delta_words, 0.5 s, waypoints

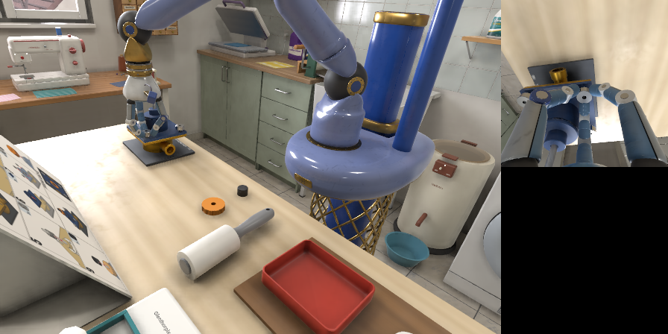R -261 322 759, 0 100 0, -100 0 -4, 19, tips 0 -17 146, 14 8 146, -16 9 146. Base. Camera 410, 3 48 88, 100 -6 0

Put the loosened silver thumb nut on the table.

R left 1 up 3 away 1 ccw 46 close 15t500511495i485492492m515491492 B500500500
